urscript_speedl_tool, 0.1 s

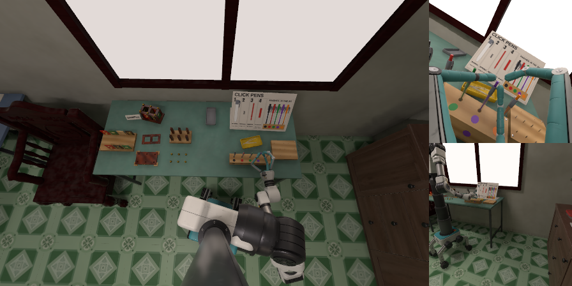R 295 1121 395, -14 0 99, 99 0 14, 20, tips 0 -17 168, 14 8 168, -15 8 168. Base. Head 17 69. Camera 2039, 0 93 36, 100 0 0

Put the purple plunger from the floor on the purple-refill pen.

speedl(in_tool([0.061, -0.003, -0.009, 0.04, 0.04, -0.05]), a=5)
rq_move(224)
set_thumb([0.000, 0.000, 0.000])
set_index([0.000, 0.000, 0.000])
set_middle([0.000, 0.000, 0.000])
set_base([0.000, 0.000, 0.00])
set_head([0.00, 0.00])
